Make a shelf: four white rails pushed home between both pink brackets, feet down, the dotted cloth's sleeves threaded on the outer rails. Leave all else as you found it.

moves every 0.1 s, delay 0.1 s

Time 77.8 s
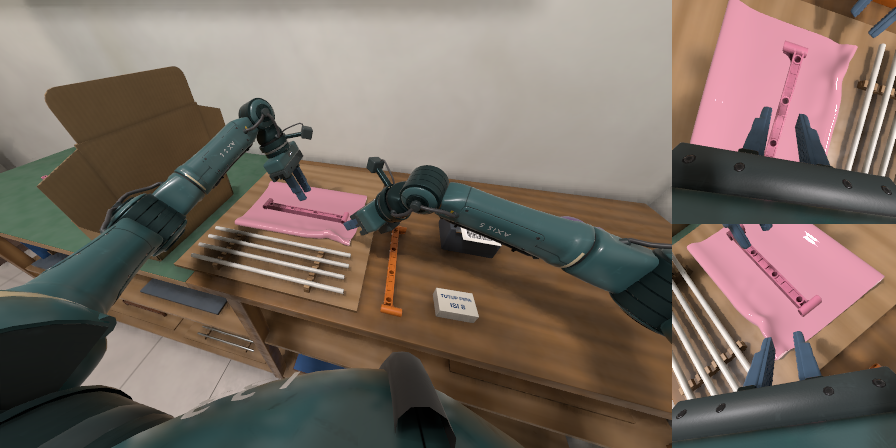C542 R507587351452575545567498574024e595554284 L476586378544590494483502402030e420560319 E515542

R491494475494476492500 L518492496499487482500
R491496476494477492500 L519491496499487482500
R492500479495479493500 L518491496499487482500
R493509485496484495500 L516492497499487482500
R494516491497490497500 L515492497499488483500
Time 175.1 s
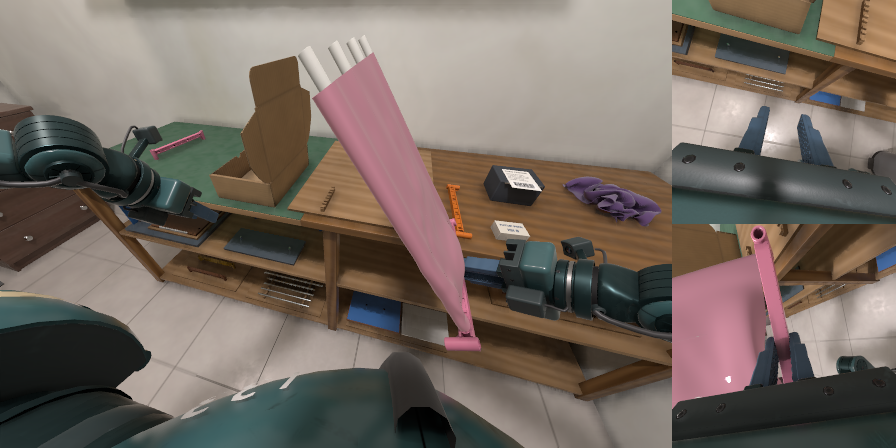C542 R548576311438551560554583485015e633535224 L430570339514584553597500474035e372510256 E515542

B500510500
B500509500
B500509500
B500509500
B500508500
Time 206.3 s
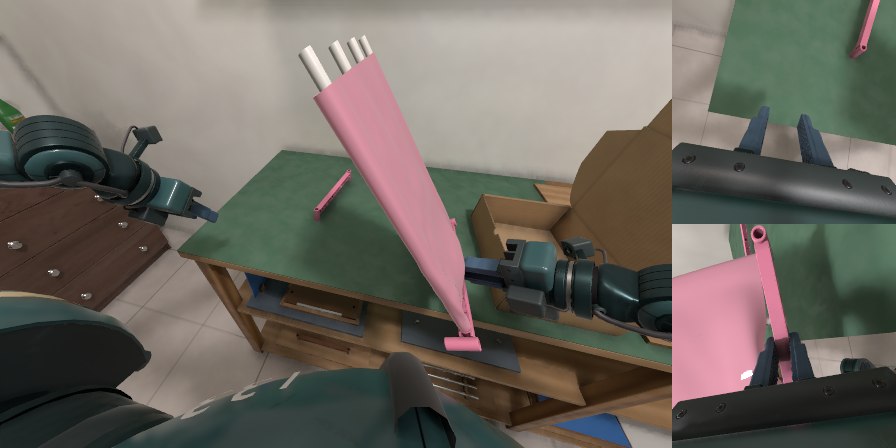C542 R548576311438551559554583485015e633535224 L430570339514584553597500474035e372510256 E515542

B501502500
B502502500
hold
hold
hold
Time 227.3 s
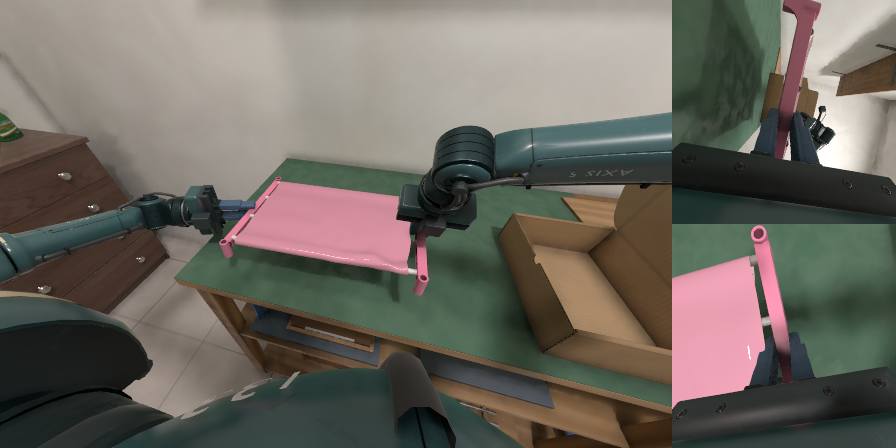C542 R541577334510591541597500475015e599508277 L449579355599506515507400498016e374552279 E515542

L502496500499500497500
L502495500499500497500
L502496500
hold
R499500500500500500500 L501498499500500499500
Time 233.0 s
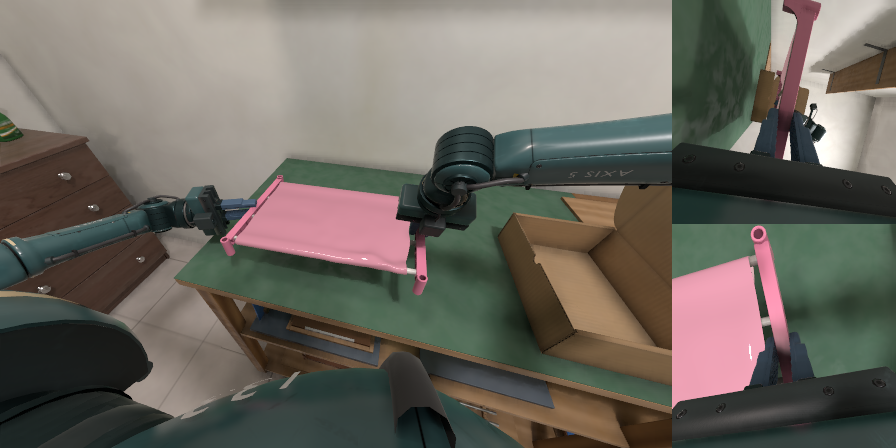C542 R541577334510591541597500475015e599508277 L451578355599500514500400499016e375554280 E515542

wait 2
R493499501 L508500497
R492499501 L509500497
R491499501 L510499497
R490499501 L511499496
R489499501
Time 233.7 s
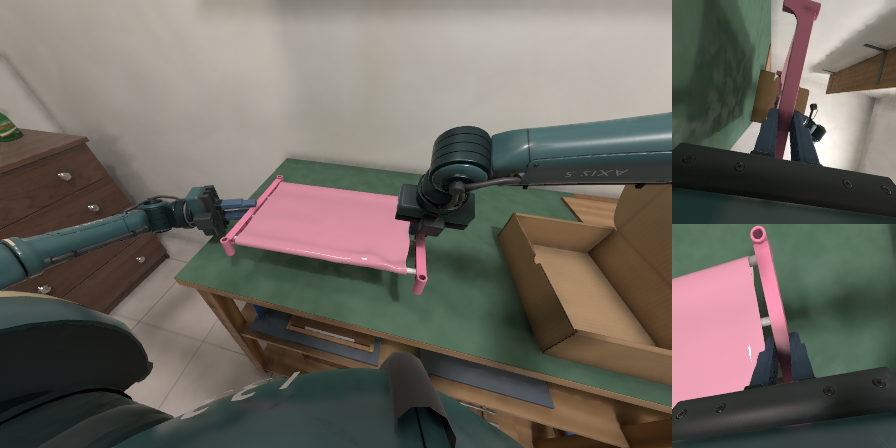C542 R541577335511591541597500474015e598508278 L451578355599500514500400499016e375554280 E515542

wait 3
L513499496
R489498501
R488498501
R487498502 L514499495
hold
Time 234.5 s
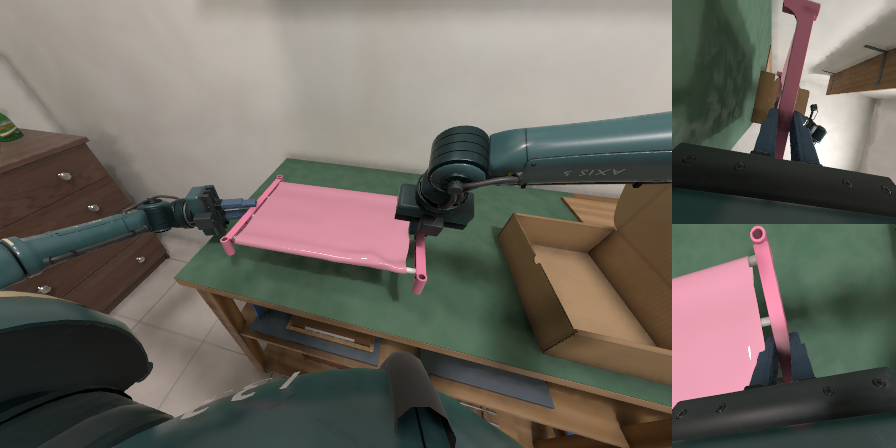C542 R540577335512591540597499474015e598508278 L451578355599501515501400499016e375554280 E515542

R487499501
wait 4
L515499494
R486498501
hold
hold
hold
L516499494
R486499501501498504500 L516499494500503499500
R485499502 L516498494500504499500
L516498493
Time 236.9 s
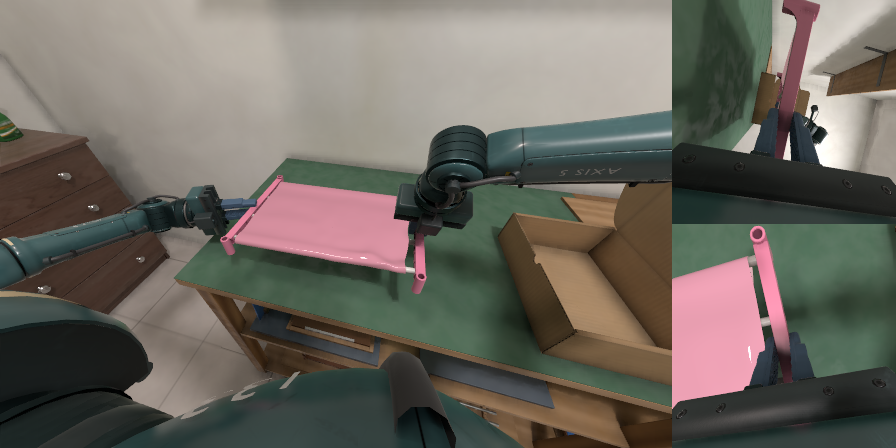C542 R540577335512591540597499474015e598508278 L451578355599501516501400499016e375554280 E515542

hold
hold
hold
R483498501 L519498492
hold
R482498502
hold
hold
L520499492
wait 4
R482498502
L520498492
hold
R482498502
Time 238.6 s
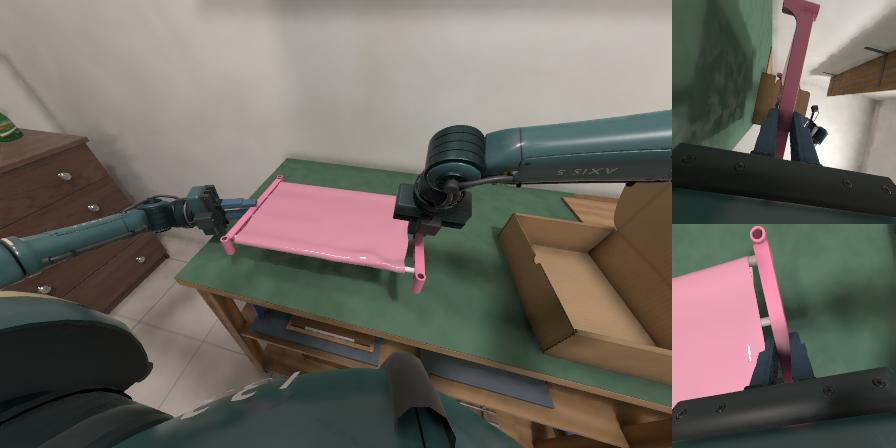C542 R540577335512591540596498474015e597508278 L451578356599501516502400499016e375553279 E515542

L520499491
hold
L520498492500505499500
hold
hold
R486498501 L516499492
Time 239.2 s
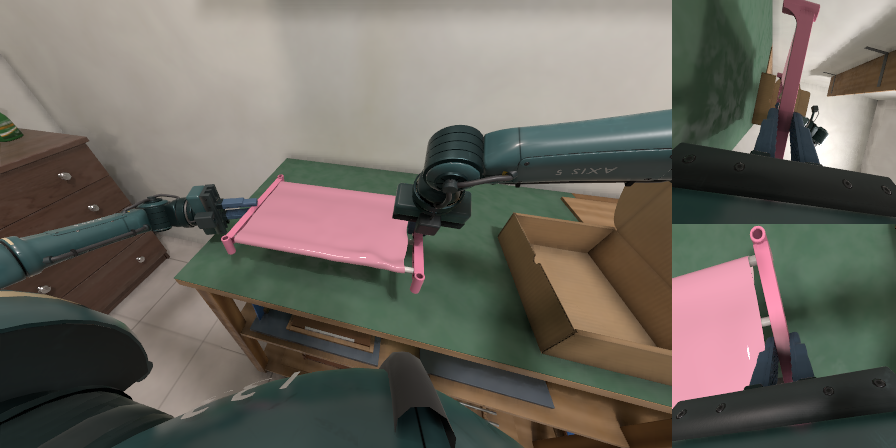C542 R540577335512591540596499474015e597508279 L451578356599502516502400499016e375554280 E515542

R489498500 L513499493500504498500
R493498499 L509499494
R497498499 L505499496500503499500
R500499499501499503500 L502500497500502499500
R502499499 L499500499
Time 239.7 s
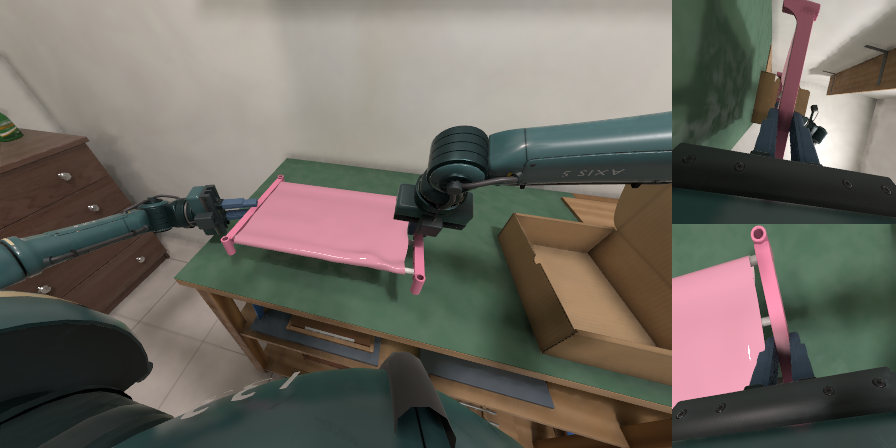C542 R540577334511591541597500474015e598508278 L451578355599501515501400499016e375554280 E515542

hold
R502499500 L498500500
R502499500500500501500
hold
hold
L497500500500501500524
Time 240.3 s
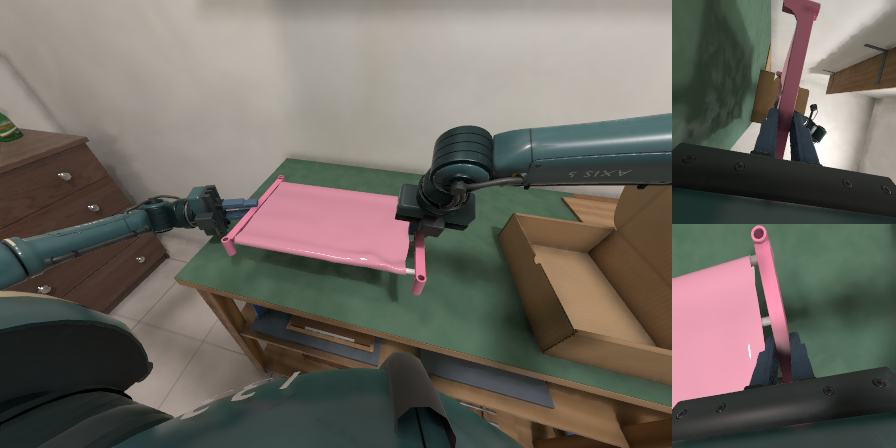C542 R540577334510591541597501475015e599509277 L451578355599500514500400500016e375554280 E515542

hold
hold
hold
hold
hold
L498500499
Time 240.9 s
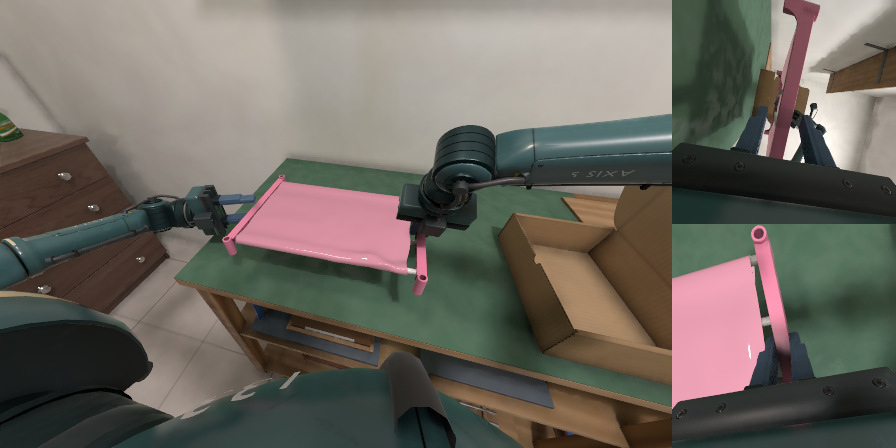C542 R541577334510591541597501475015e599509277 L451578355599500514500400500040e375554280 E515542

L493500499
L486500498
L478500497
R499502500 L472499497
R500506500 L470498497
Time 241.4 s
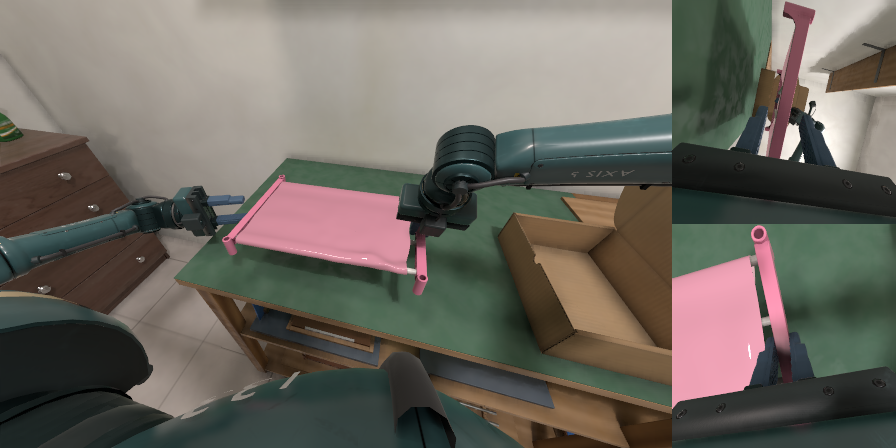C542 R541577334510591541597501475015e599509277 L443578354599500514500400500040e374552278 E515542

R500513500 L470493496
R500521500 L473486496
R500525500 L476478497
R500526500e497510506 L478473498
R500524499501499500500 L482474498
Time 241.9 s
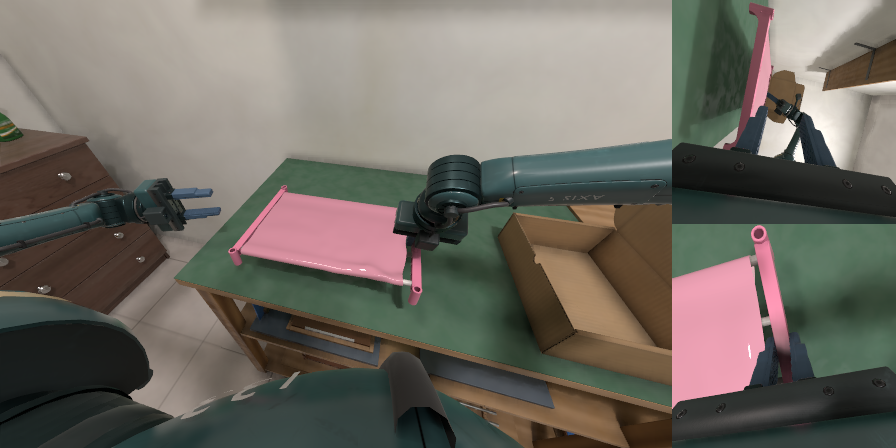C542 R541587334510591541597501474015e599513279 L428570352599500514501400500040e372544275 E515542

R500518499 L487481498
R499514500 L493489499
R500512500
R500512500
R500510500 L500500500
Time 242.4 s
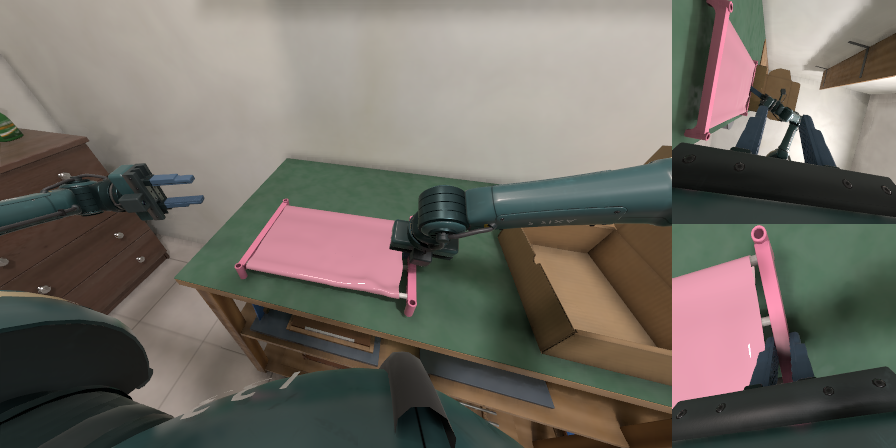C542 R541597334510591541597500475015e598517282 L424563351599500513500400499040e371538273 E515542

R499508500
R500506500
R500503500
R501501500500500499500
hold
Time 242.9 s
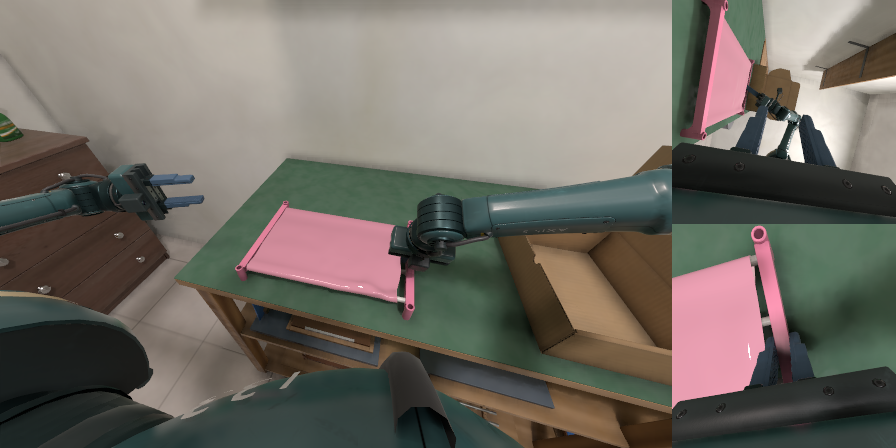C542 R541600334509591541597501475015e598520282 L424563351599500513500400499040e371538273 E515542

hold
hold
R500501500
R500501500500500499514
R500501500500500499513
R500501500
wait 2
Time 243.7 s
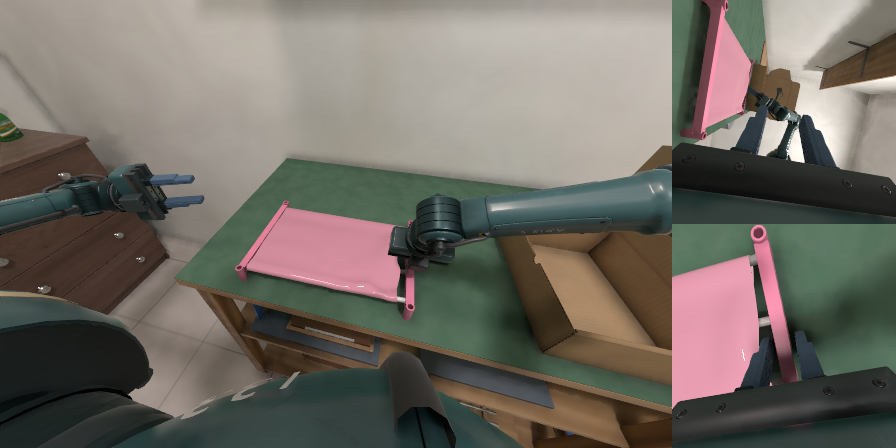C542 R541600334510591541597501475028e598520283 L424563351599500513500400499040e371538273 E515542

R500496498
R499491497
R498484495
R498478492
R498474491e502482492
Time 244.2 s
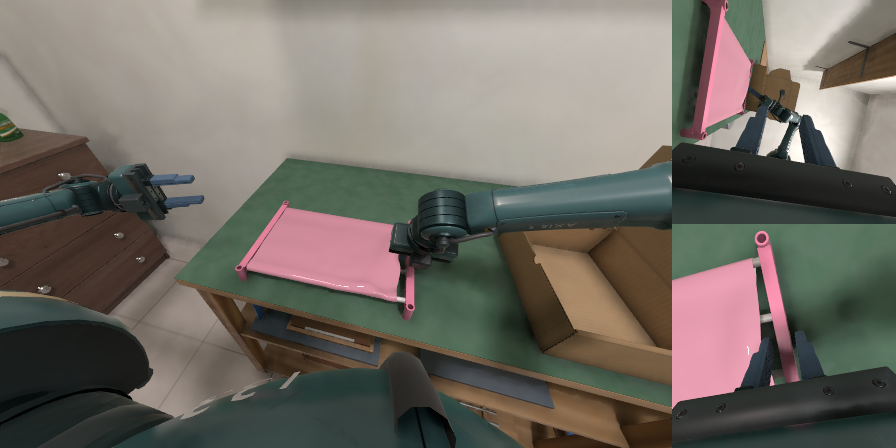C542 R540595332510591541597501475028e598518282 L424563351599500513500400499040e371538273 E515542

R498471491
R497466491
R497462491
R498461492
R498464493
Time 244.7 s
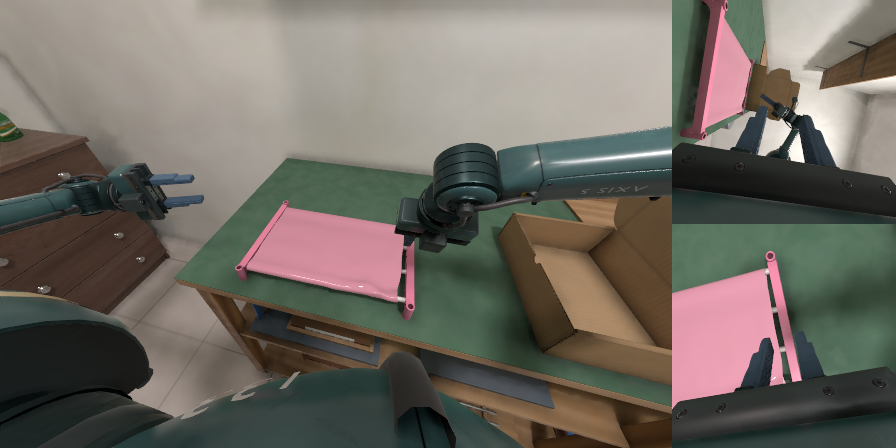C542 R539577327510590542597501475028e600508276 L424563351599500513500400499040e371538273 E515542

R499473494
R499482496
R500492498e498493497
R500497500
hold
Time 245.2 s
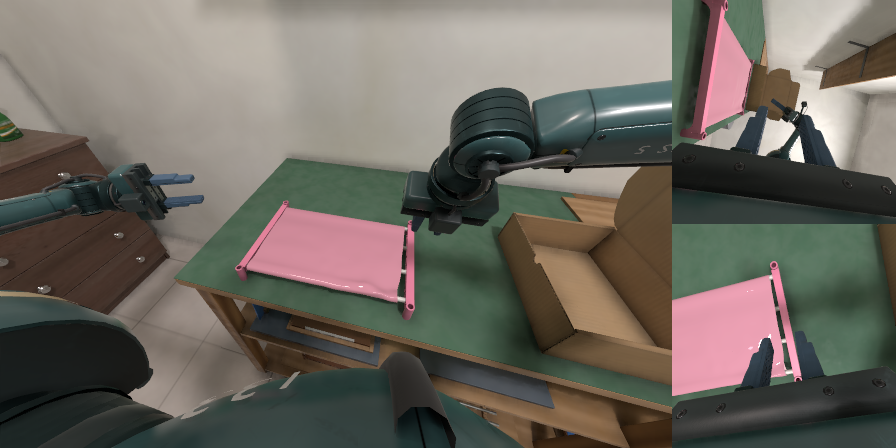C542 R539566325510590541597500475028e600502272 L424563351599500513500400499040e371538273 E515542

hold
hold
hold
hold
hold
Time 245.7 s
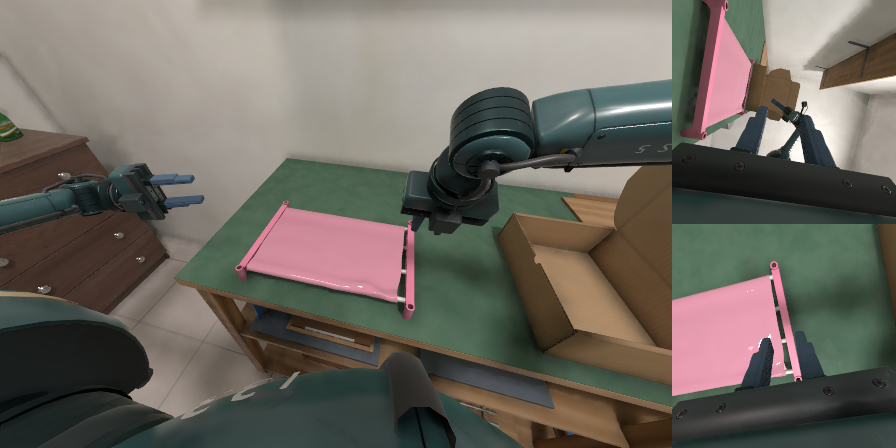C542 R538566325510591541597500475028e600502272 L424563351599500513500400499040e371538273 E515542

hold
hold
hold
hold
hold
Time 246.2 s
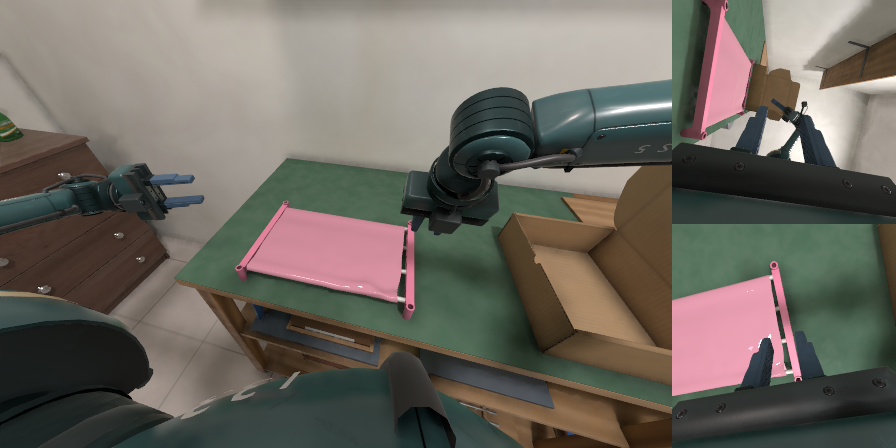C542 R538566325510591541597500475028e600502272 L424563351599500513500400499040e371538273 E515542

done
